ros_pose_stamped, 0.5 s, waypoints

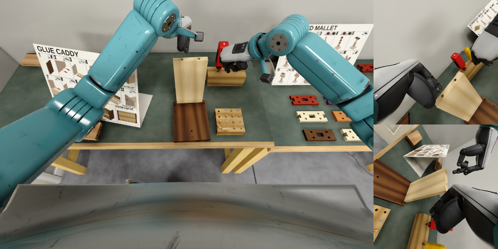R 539 -150 1054, 32 -13 -94, 40 92 1, 0, tips 21 44 81, 18 48 125, 6 43 74. L 565 3 1116, 11 -9 -99, -97 22 -13, 0, tips 21 -44 80, 18 -46 124, 6 -44 74. Base. Head 0 62. Camera 96 0 1472, 47 0 -88, 0 -100 0
right_pose: {position: {x: 0.5389, y: -0.1504, z: 1.0543}, orientation: {x: 0.203, y: 0.964, z: -0.029, w: 0.171}}
right_gripper: {position: 0.0000}
right_thumb: {thumb_x: 0.0210, thumb_y: 0.0441, thumb_z: 0.0806}
right_index: {index_x: 0.0176, index_y: 0.0478, index_z: 0.1246}
right_middle: {middle_x: 0.0059, middle_y: 0.0433, middle_z: 0.0744}
left_pose: {position: {x: 0.5653, y: 0.0029, z: 1.1160}, orientation: {x: -0.621, y: 0.780, z: -0.072, w: 0.015}}
left_gripper: {position: 0.0000}
left_thumb: {thumb_x: 0.0211, thumb_y: -0.0443, thumb_z: 0.0801}
left_index: {index_x: 0.0175, index_y: -0.0461, index_z: 0.1239}
left_middle: {middle_x: 0.0063, middle_y: -0.0438, middle_z: 0.0742}
base: {forward: 0.0000, left: 0.0000, turn_left: 0.000}
head: {pan: -0.001, tilt: 1.081}

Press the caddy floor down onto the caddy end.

right_pose: {position: {x: 0.5505, y: -0.1215, z: 1.0969}, orientation: {x: 0.256, y: 0.963, z: 0.026, w: 0.079}}
right_thumb: {thumb_x: 0.0210, thumb_y: 0.0442, thumb_z: 0.0806}
right_index: {index_x: 0.0169, index_y: 0.0474, index_z: 0.1244}
right_middle: {middle_x: 0.0058, middle_y: 0.0433, middle_z: 0.0743}
left_pose: {position: {x: 0.5661, y: 0.0163, z: 1.1164}, orientation: {x: -0.524, y: 0.844, z: -0.114, w: 0.020}}
left_thumb: {thumb_x: 0.0218, thumb_y: -0.0448, thumb_z: 0.0803}
left_index: {index_x: 0.0173, index_y: -0.0481, index_z: 0.1243}
left_middle: {middle_x: 0.0057, middle_y: -0.0436, middle_z: 0.0748}
base: {forward: 0.0000, left: 0.0001, turn_left: 0.000}
